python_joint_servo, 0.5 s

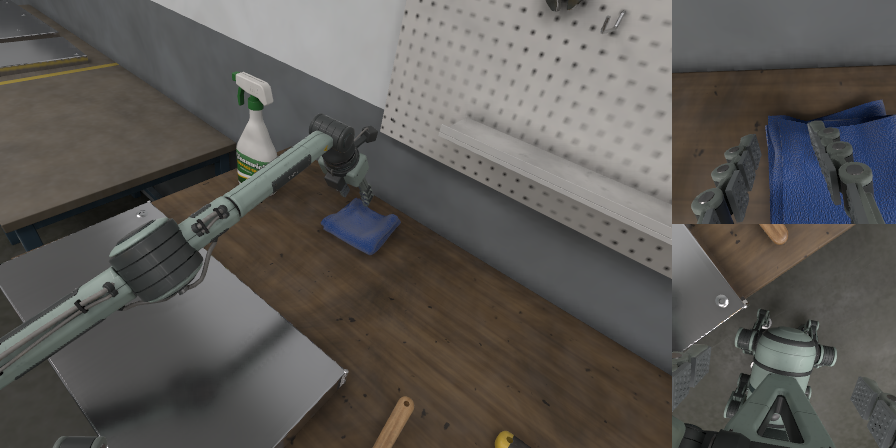R joints 155 4 -110 67 -26 105 -120, 404 57 243, 0 0 -100, 0 -100 0, 116. L joints 118 26 111 28 47 64 5, 646 753 62, 32 46 -83, 83 -55 1, 46. Torso joints 209. Camera 519 39 577, 10 76 -64, 99 -4 11
right.servo_j([2.698, 0.066, -1.927, 1.172, -0.454, 1.837, -2.093])
right.gripper.move(0.116)
left.servo_j([2.067, 0.455, 1.942, 0.492, 0.816, 1.118, 0.085])
left.gripper.move(0.046)
torso.move(0.209)

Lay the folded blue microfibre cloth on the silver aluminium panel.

left.servo_j([2.203, 0.333, 1.972, 0.816, 0.860, 1.044, -0.048])
left.gripper.move(0.051)
